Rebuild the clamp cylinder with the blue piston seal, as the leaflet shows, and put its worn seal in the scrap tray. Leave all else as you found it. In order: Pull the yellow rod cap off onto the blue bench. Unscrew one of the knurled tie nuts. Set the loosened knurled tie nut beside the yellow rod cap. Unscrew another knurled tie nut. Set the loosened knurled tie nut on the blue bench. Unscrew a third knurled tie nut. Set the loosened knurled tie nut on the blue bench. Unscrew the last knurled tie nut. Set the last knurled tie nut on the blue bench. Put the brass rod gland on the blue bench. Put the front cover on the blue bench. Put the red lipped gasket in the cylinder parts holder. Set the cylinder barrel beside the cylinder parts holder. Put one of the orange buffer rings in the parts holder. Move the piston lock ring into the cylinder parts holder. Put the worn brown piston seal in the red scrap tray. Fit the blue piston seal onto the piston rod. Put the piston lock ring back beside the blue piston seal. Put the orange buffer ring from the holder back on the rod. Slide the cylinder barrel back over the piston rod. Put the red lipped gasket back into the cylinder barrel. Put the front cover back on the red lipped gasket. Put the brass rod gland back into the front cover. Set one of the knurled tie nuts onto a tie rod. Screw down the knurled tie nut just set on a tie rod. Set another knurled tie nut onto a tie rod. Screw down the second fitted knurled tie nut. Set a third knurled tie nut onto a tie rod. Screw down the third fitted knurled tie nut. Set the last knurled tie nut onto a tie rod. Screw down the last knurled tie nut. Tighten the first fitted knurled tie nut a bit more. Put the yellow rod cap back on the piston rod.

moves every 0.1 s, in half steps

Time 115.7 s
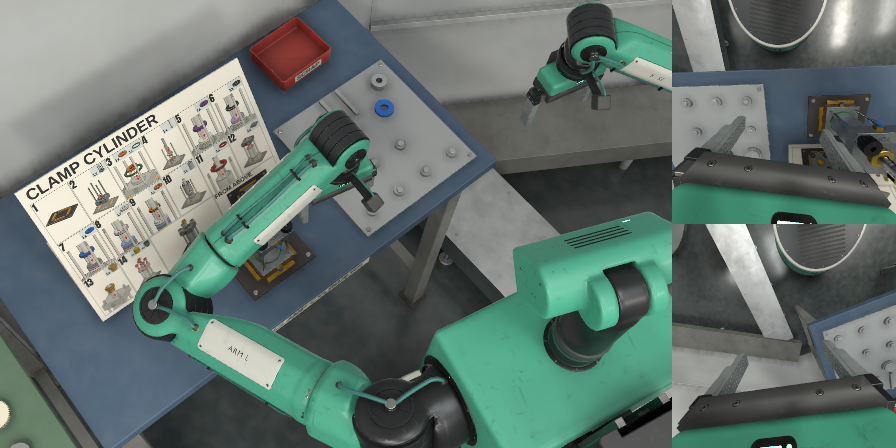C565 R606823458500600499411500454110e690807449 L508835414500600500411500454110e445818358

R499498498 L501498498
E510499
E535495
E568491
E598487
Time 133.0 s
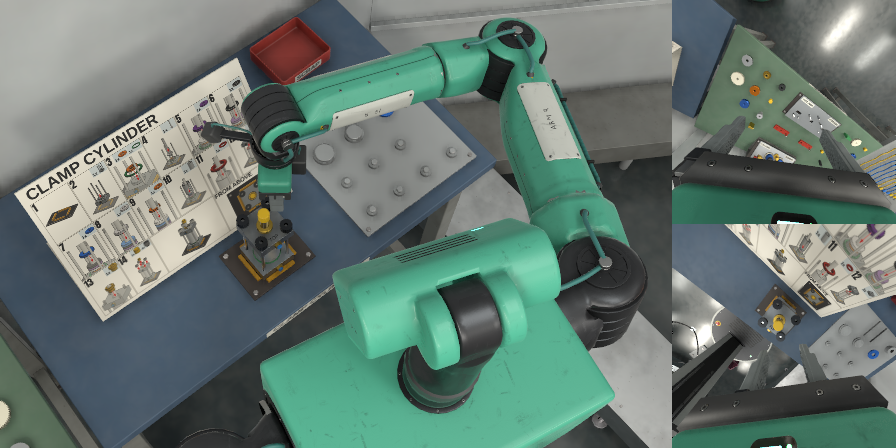C565 R484802402499600500503500600045e570758437 L364777278482598509461501408110e421746197

R494516494500536500500
R495516496500538500500
R494516498502538501500
R493516496502536501500
R493516496499536502500
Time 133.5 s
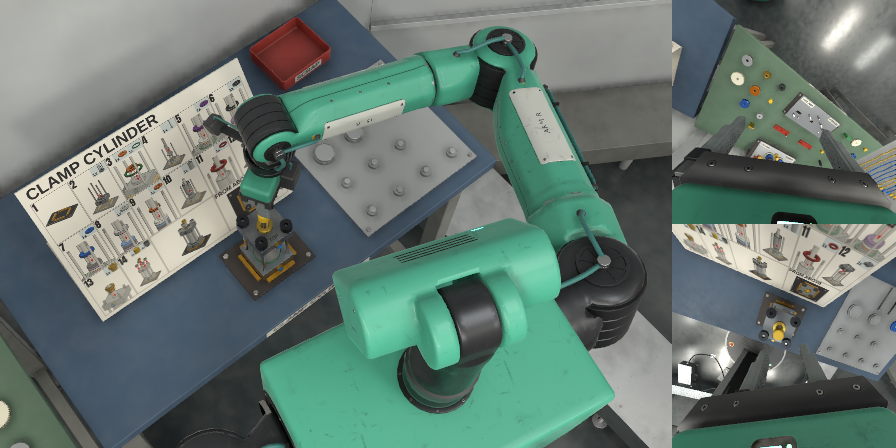C565 R482806401500600501536499593045e567762436 L364777278482598509461501408110e421746197

R495516496499538502500
R496516494500538500500
R496516494500538500500
R493514496500536500500
R493512496500532500500e491506497
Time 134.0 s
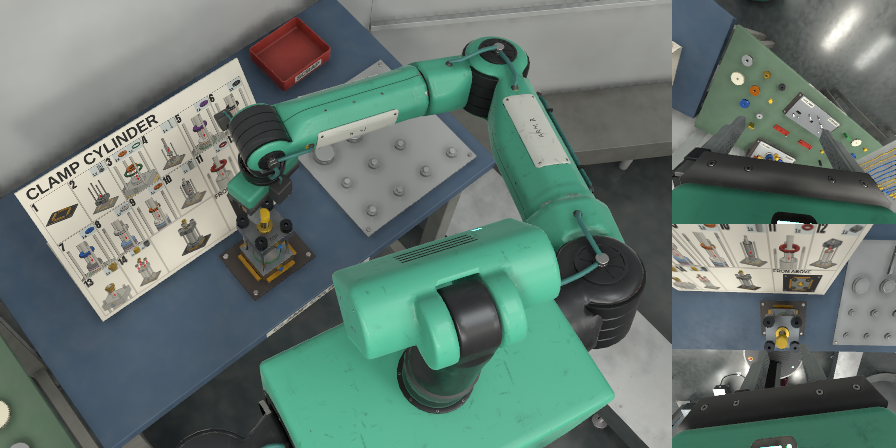C565 R479811400500600501566500575045e565766434 L364777278482598509461501408110e421746197

R495510496500528500500
R496506499502520501500
R498504499502512501500
R501502498500506500500
R503500499
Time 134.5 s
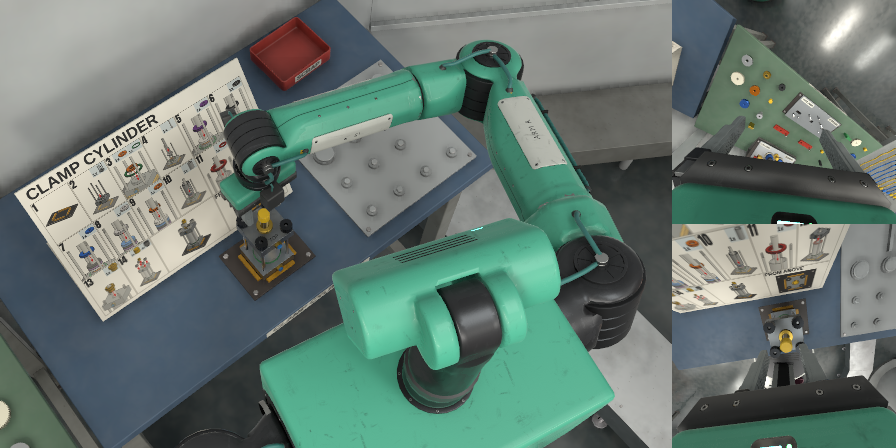C565 R478813400500600501577499563045e564767434 L364777278482598509461501408110e421746197

hold
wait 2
R504498499
R507496498
hold
hold
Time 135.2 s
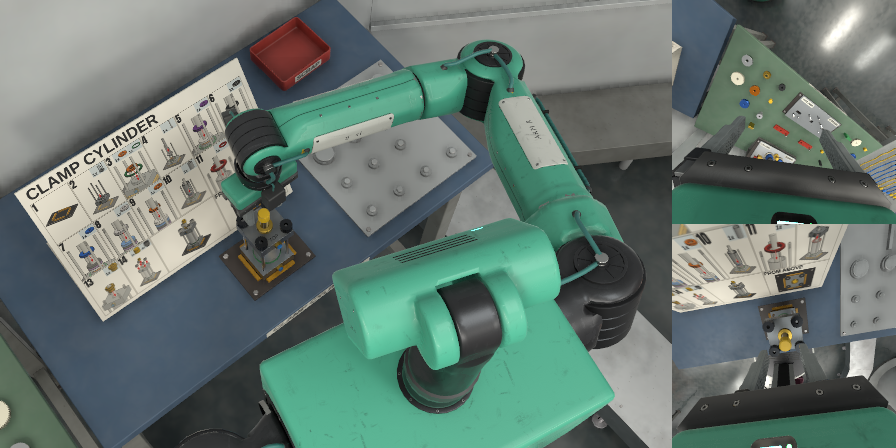C565 R478813400500600501577499563045e564767434 L364777278482598509461501408110e421746197

hold
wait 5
R503502499500500500491
R503506499
R503512499
R504514499
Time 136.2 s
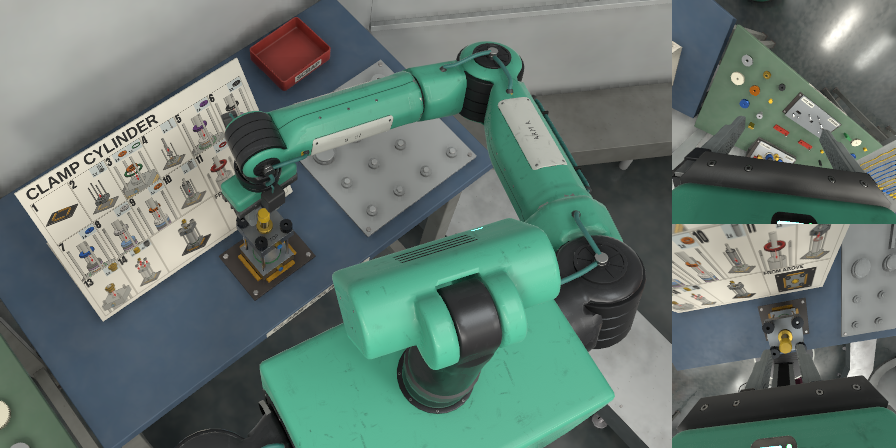C565 R478815400500600501577499563036e564768434 L364777278482598509461501408110e421746197

R504518501499500502500
R504520501
R504520501
R504516501
R502512501
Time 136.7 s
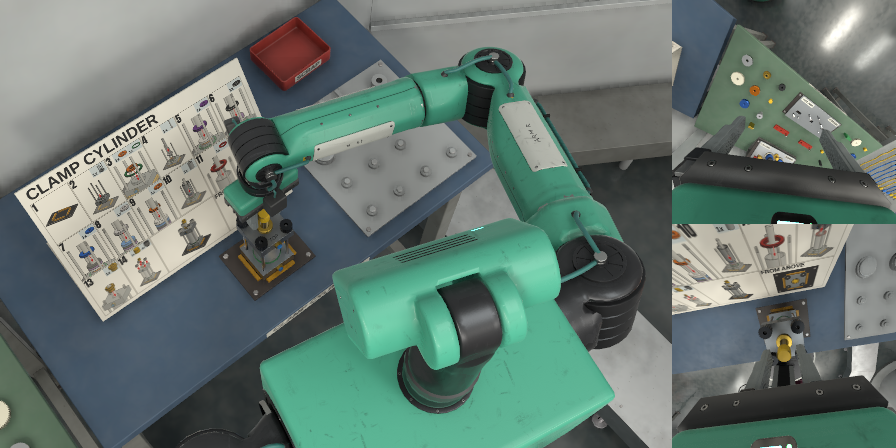C565 R479820400500600500577500563036e565771433 L364777278482598509461501408110e421746197

R502508501
hold
R503500499
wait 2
R503498499502502501496
hold
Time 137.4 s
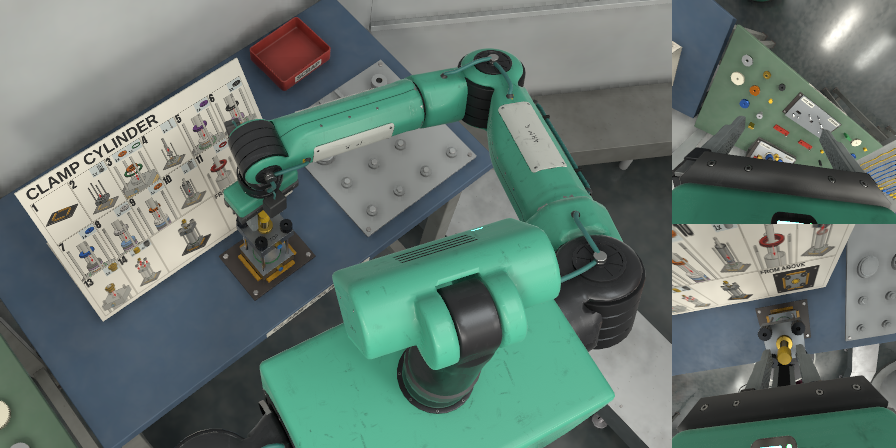C565 R478821400500600501578500563032e566771433 L364777278482598509461501408110e421746197

R503498499500500500496
hold
R503498499500500500496
hold
R503498499500500500496
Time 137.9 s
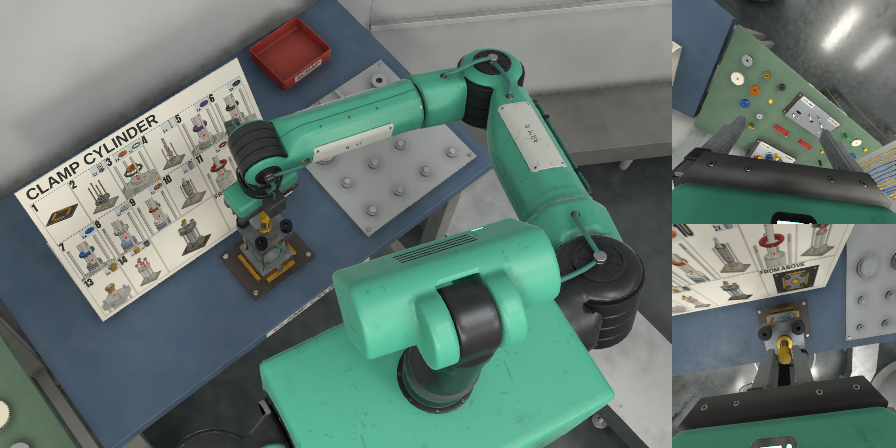C565 R478821400500600501578500563024e565771433 L364777278482598509461501408110e421746197

hold
R503498499499500502496
hold
hold
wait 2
R502496501500500500506
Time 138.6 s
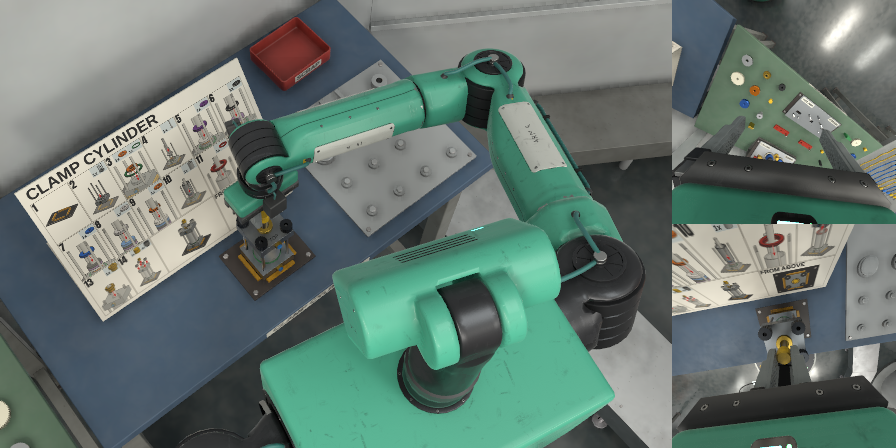C565 R478821400499600501578500563020e566771433 L364777278482598509461501408110e421746197

R502492501
R502490501
R503488499
R504486499
R504486499
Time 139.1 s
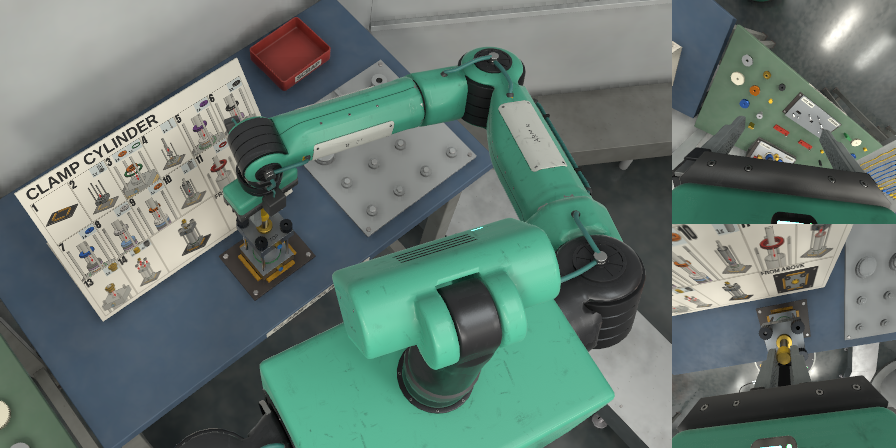C565 R478819401499600501578500563020e565770433 L364777278482598509461501408110e421746197

R504488499
R504488499
R503486499
R503486499
R503488497
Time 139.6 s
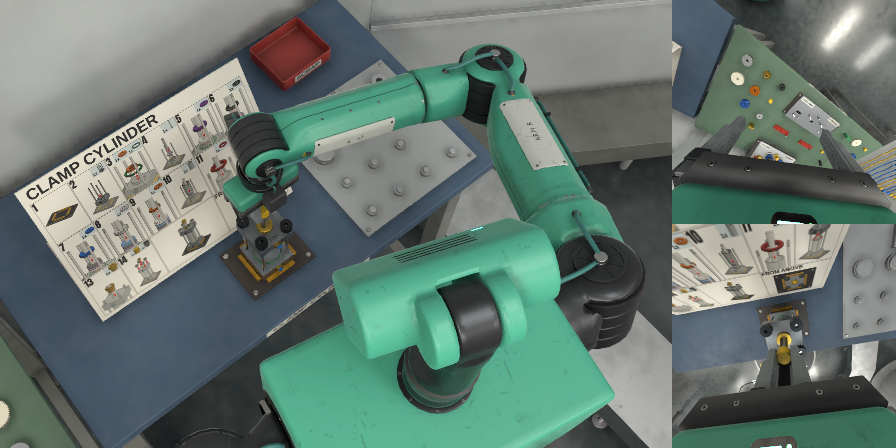C565 R479816401499600501578500563020e565769434 L364777278482598509461501408110e421746197

R503490499
R503492499
R503494499
hold
R503496499
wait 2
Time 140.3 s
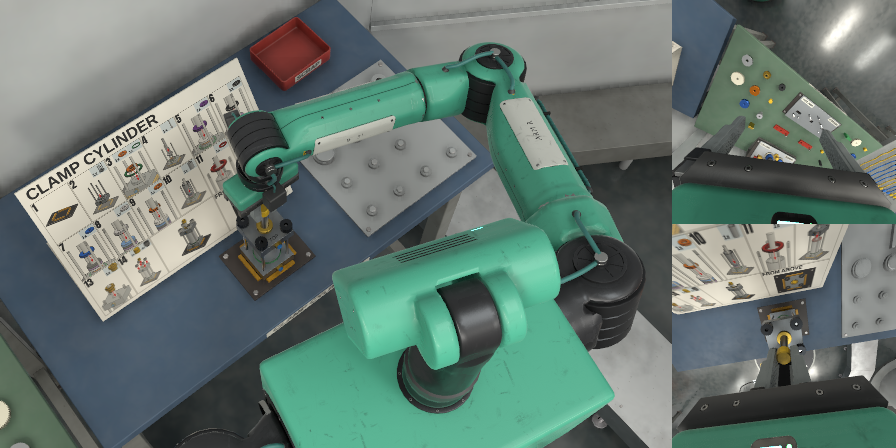C565 R479815400499600501578500563020e565768434 L364777278482598509461501408110e421746197

L508502507502504501460
L513508517505510504460
L519520530507516504460
L526530543511522506460
L532536555512528508464
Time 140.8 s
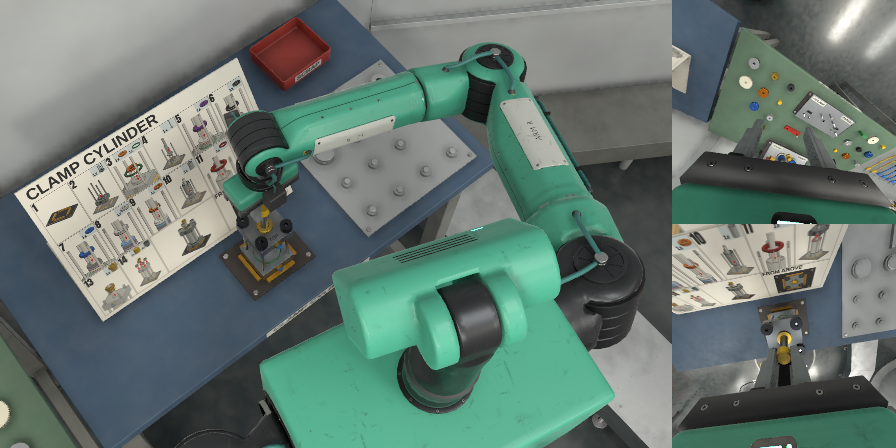C565 R479815400499600501578500563020e565768434 L367782284480597516451504413049e422748196

L538540563514532509500e500518500
L541542567516532510500e496520505
L541540567516532510500e494516504
L541540565516532510500e491510508
L543540565516532510500e489508509
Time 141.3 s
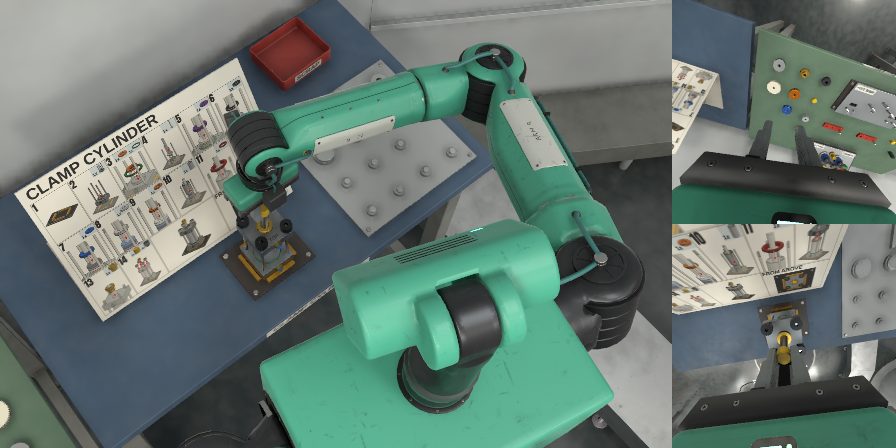C565 R478815400499600501578500563020e565769434 L376793302479592534428509431034e421751197

L546544564514532509500e484506509
L548544563514532509500e481504513
L548544563516534508500e478504514
L547540560516534508500e475502519
L545536560514532509500e467502523
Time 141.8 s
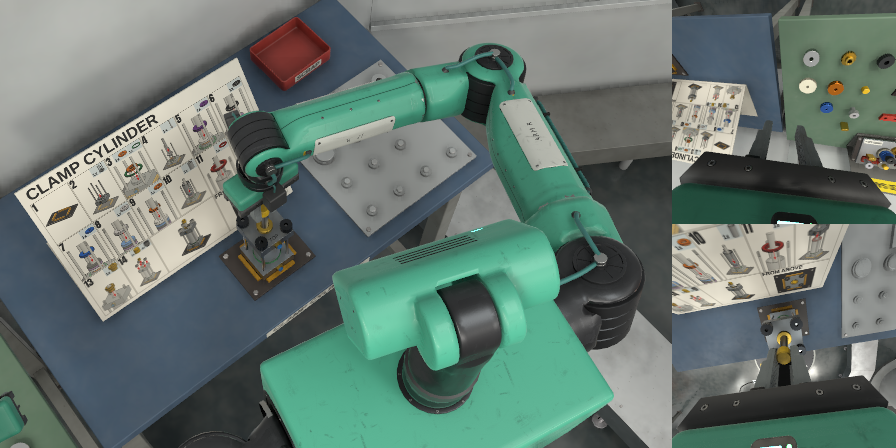C565 R479815400499600501578500563020e565769434 L388805319485585551410510457034e416753201

L545534562516532510500e463498530
L545536560516532510500e459498533
L544534557514532509500e454494537
L544532557514532509500e449494544
L546528558514532509500e442482552
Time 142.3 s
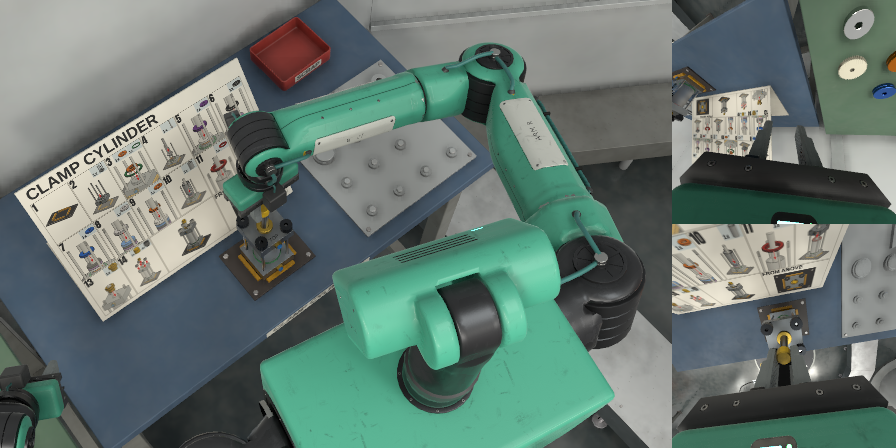C565 R479815400499600501578500563020e565769434 L399815335495576564401505486034e405752209

L552522558516532508500e436468563
L559520556517532506500e435464573
L568516561517530499500e434472583
L573512565519530494500e435482592
L577508564520530490500e443492595
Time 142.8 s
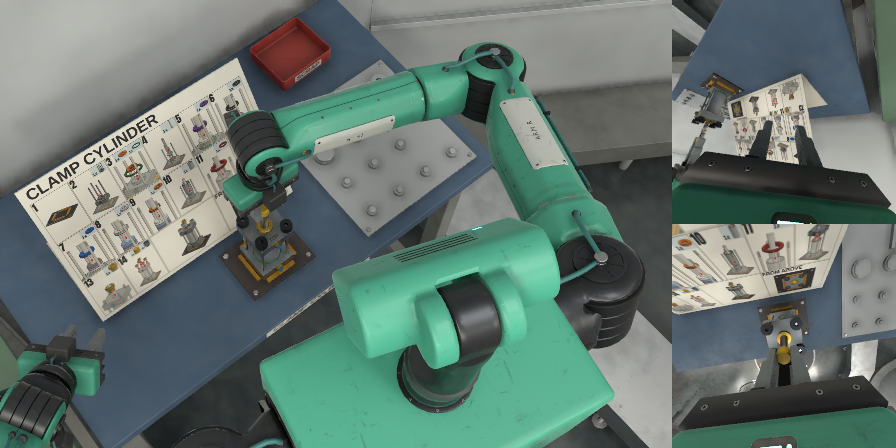C565 R479815400499600501578500563020e565768434 L414820352514565575401503515034e389745229

L583502562520528490500e449502595
L583496560520528490500e456508593
Re498502499 L584494556520528490500e466522588
L586494552520528490500e476540578
L591494554520530490500
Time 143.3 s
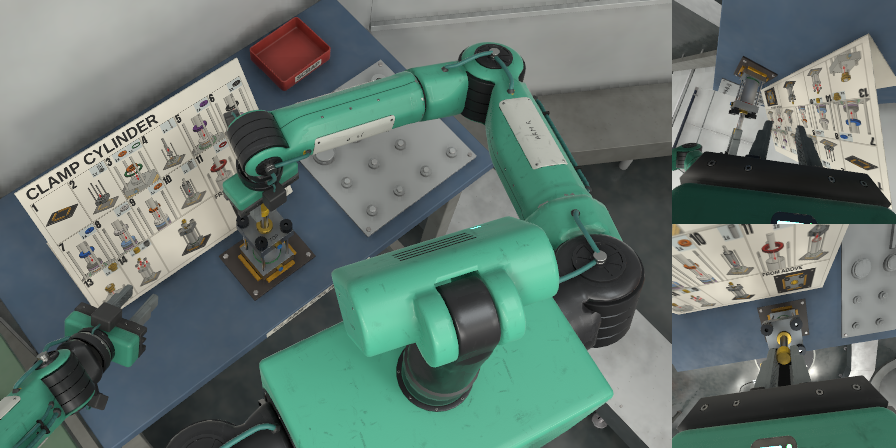C565 R479815400499600501578500563020e565769434 L434820367538549578409507540034e378748251

L593494557522532491500
L586490557522528491500
L585492554520528490500
L584492556520528490500
L574494550520526492500
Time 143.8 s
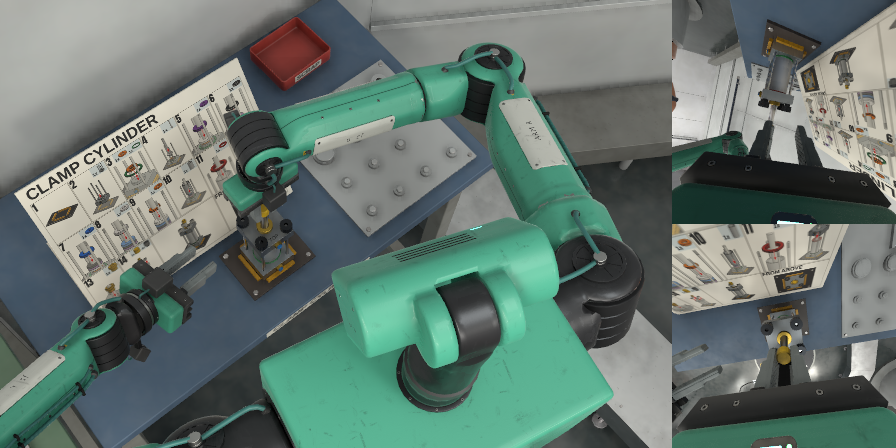C565 R478815400499600501578500563020e565769434 L457819383563530572424504565034e377767270

L562494540515522494500
L545492528512516496500
L532492517508510496500
L518494508
L508496503502502501500
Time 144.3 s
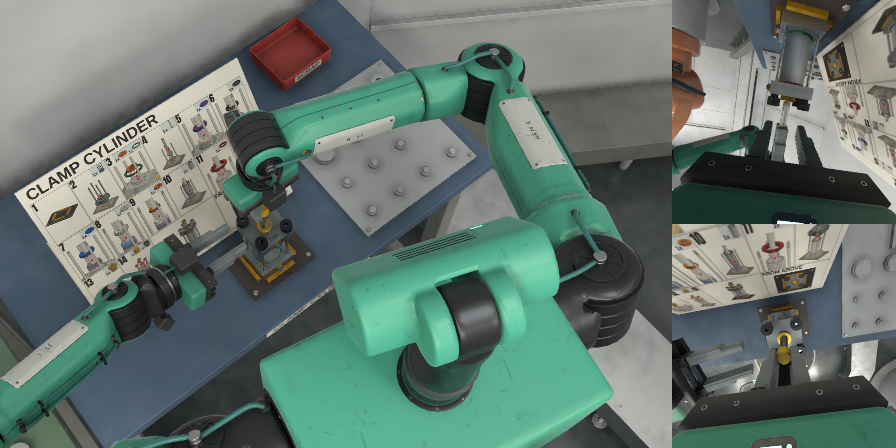C565 R478815400499600501578500563020e565769434 L468818390573521565433501574034e379775281

hold
L503498499500500500500
hold
L508500503
L512502508
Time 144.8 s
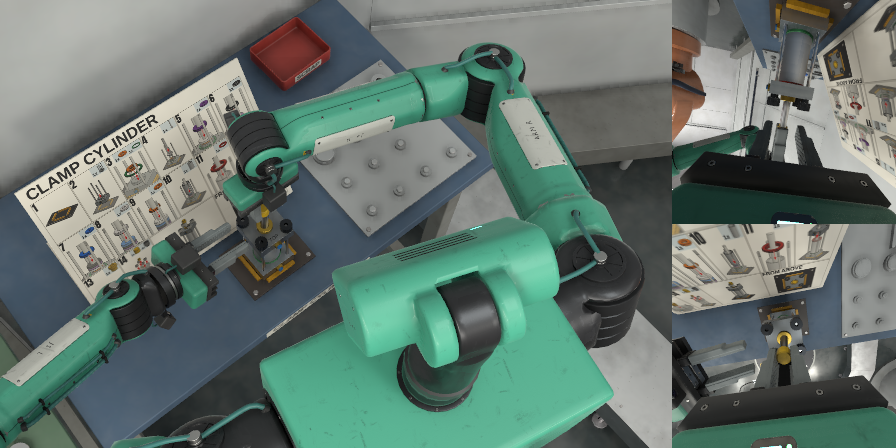C565 R479815400499600501578500563020e565769434 L468818391573521565433501574034e379776282

L517504512
L522506516
L525508521
L528508524
L531508527
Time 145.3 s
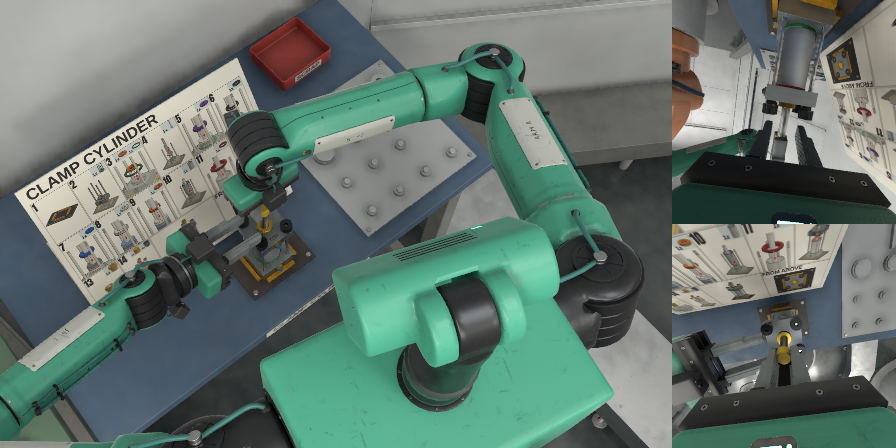C565 R479815400499600501578500563020e565769434 L474820396573521565433501574034e381779289

L533508526
L530508523
L526506517
L519504513
L511502510
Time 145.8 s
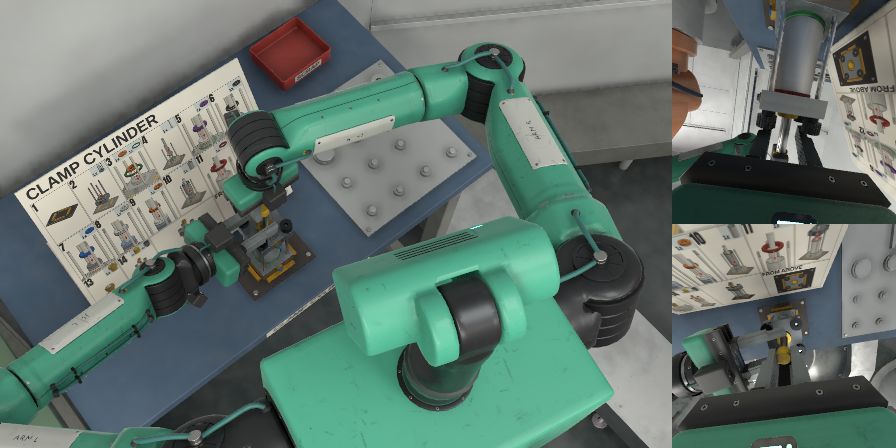C565 R479815400499600501578500563020e565769434 L480822402573521565433501574034e383784297

L506500506
hold
hold
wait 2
L503498497500500500486
L503498497500500500466
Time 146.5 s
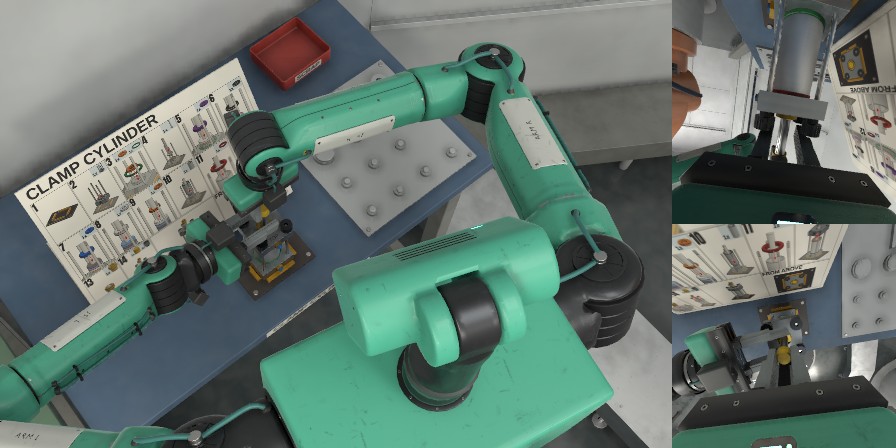C565 R479815400499600501578500563020e565769434 L480822402573521565433501574020e384784298

hold
hold
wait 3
R503496499500500500492
R503494499
R503492499
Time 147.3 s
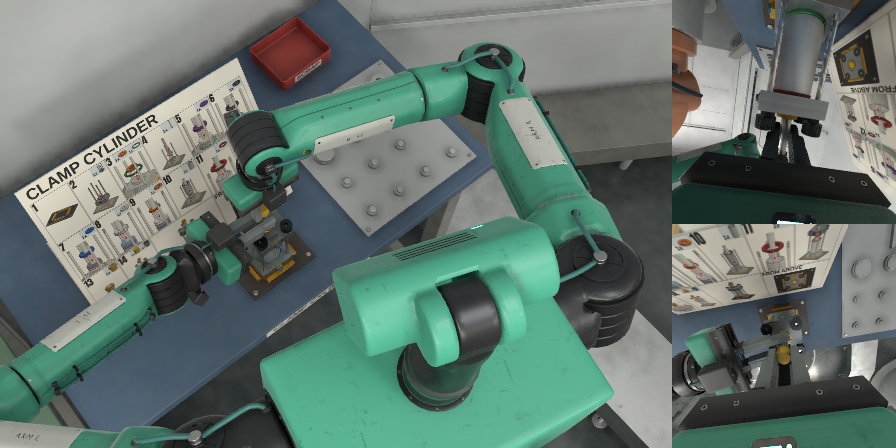C565 R479815400500600500578500563019e565769434 L480822402573521565433501574013e384784298

R503492499 L503498499
R504490499
R504488499
R503488499
R503490499
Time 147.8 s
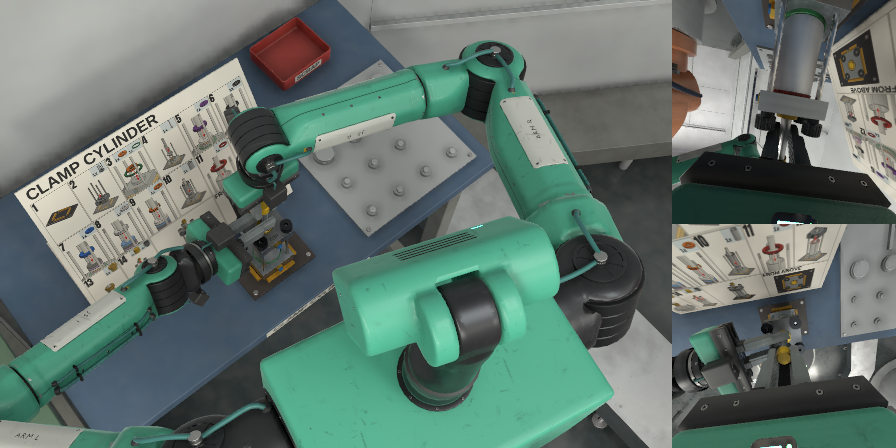C565 R479813401499600500578500563019e565768434 L480822402573521565433501574013e384784298

R503492499
R503492499
R503492497
R503492497
R501492498
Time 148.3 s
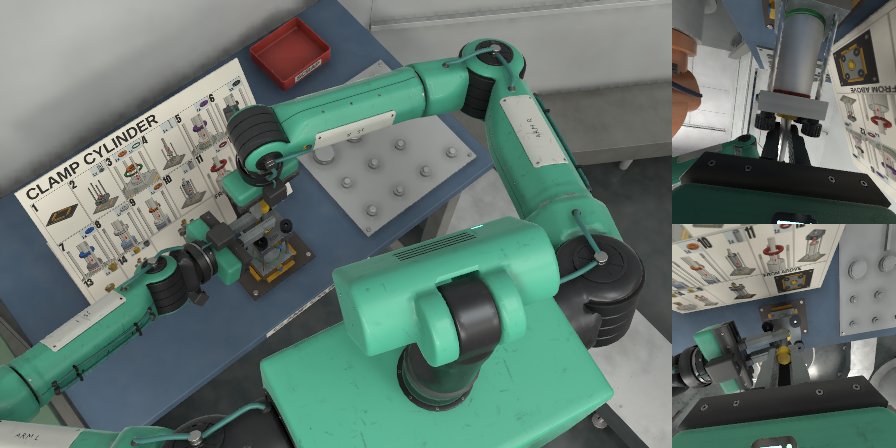C565 R479811400499600501578500563019e565767434 L480822402573521565433501574013e384784298

R501490498
R503492499
R503494499
hold
hold
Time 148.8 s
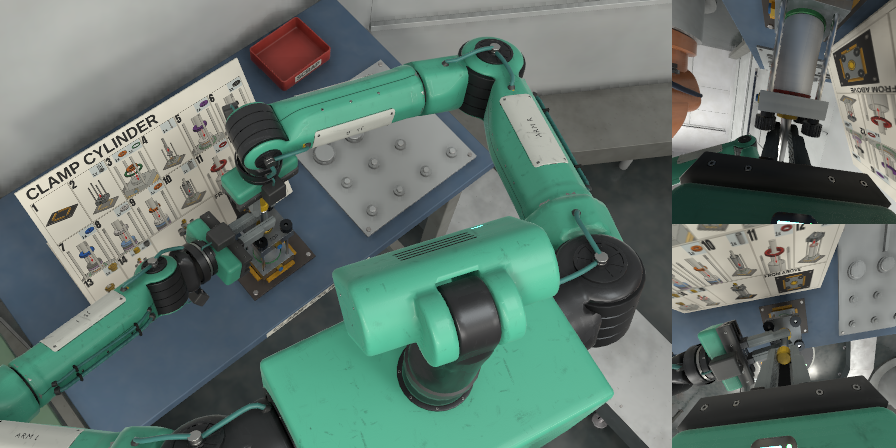C565 R478810400500600500578500563019e564766434 L480822402573521565433501574013e384784298

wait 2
L503498499
L503500499
L503502499
L503502499
L503502499
hold
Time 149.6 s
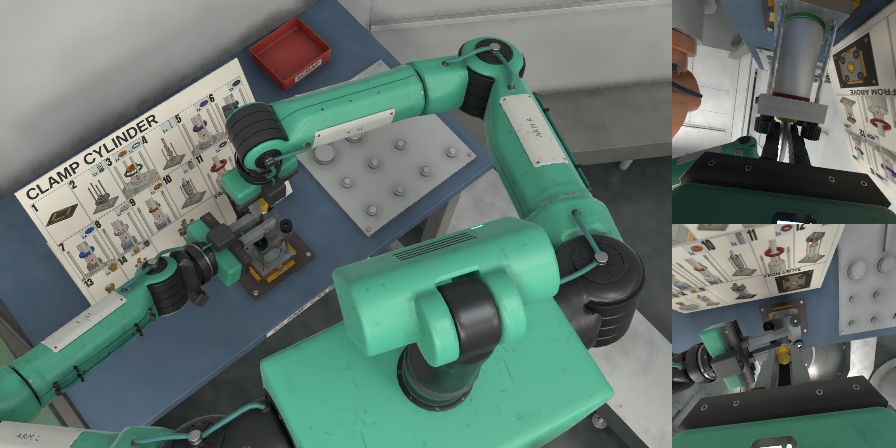C565 R478810400500600500578500563019e564766434 L480823402573521565433501574013e384785298

L503500499
hold
hold
L503498499500500500509
hold
L503498499500500500509
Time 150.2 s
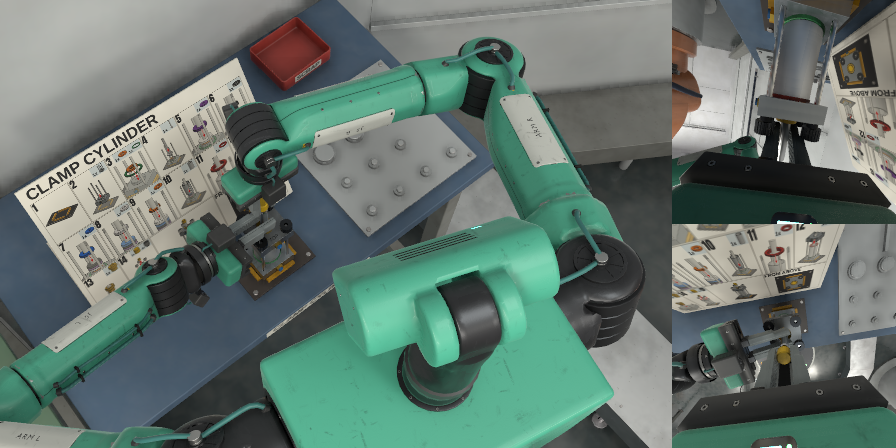C565 R478810400499600500578500563019e564766434 L480824402573521565433501574014e384785298

L503498499500500500509
L503498499500500500509
L503498499500500500509
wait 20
L503498499500500500514
L503498499500500500505
hold
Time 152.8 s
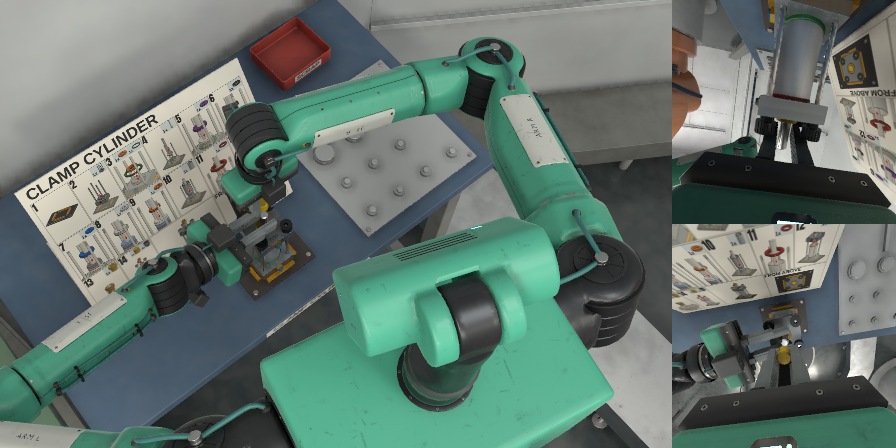C565 R478810400499600500578500563019e564766434 L480824402573521565433501574019e384785298

hold
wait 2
R510500508 L497496495
R521502518 L491494489
R537502529 L484494484
R546502539 L482494479
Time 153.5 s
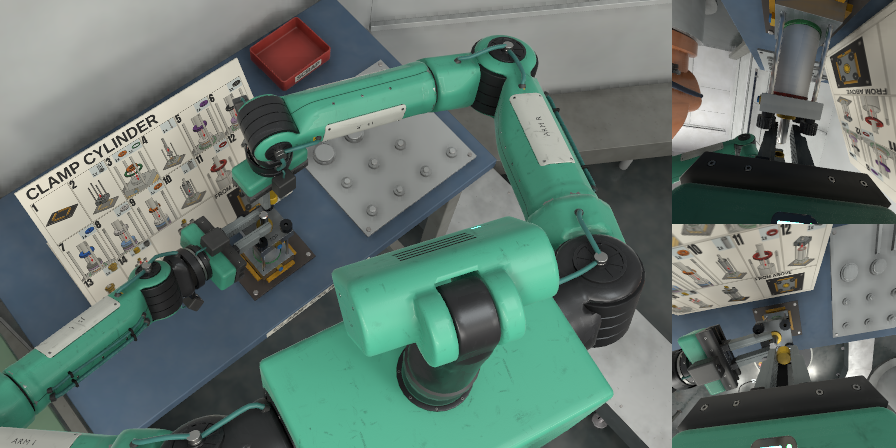C565 R483811405499600501578500563019e569766435 L478823400573521565433501574019e383783295

R554504548 L479492474
R556506553 L478490471
R556520553 L474488470
R550538546 L472488471502500501540
R536556538 L470492471502500501540
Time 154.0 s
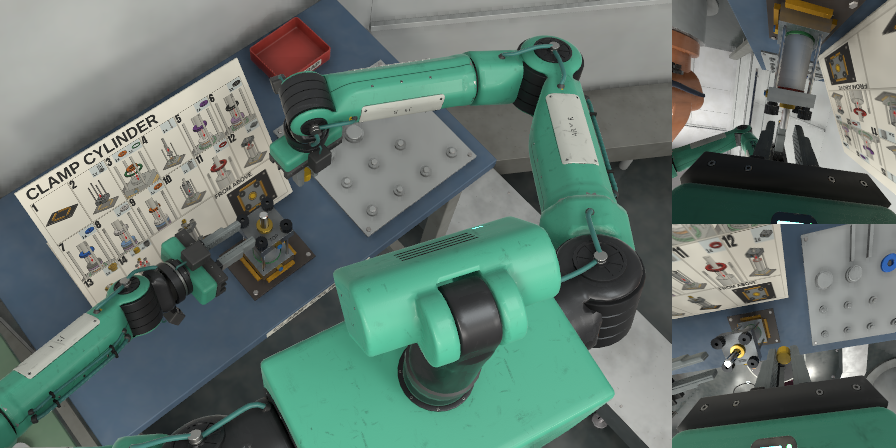C565 R496817418499600500578500563019e586767436 L471820393573521565433500574038e380779286

R522566529 L469498473500500500540
R513576519 L468504476501500498540
R506582513502500501500 L467512480501500498540
R502582507e499530489 L466518482500500500522
R500580506 L467518485
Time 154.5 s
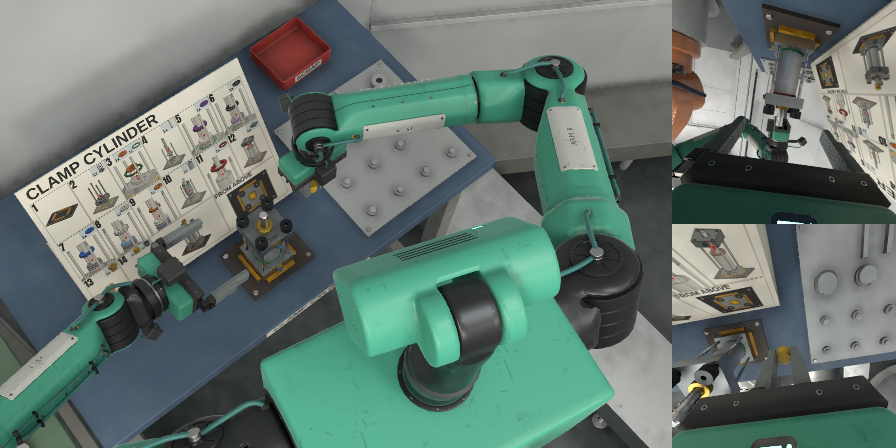C565 R498838423500600501578500563019e591775433 L461823387573520565433501574110e379776276

R502580511 L471518486
R504582512 L479518489
R504572508 L488514492
R503558503 L491508495
R502540501
